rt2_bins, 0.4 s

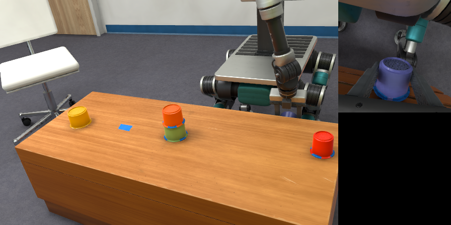R 328 164 326, -28 -2 -96, -8 100 0, 66. Camera 1547 406 1118, -72 -48 -50, -48 87 -15

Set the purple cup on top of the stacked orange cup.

0 140 122 198 124 131 135 133
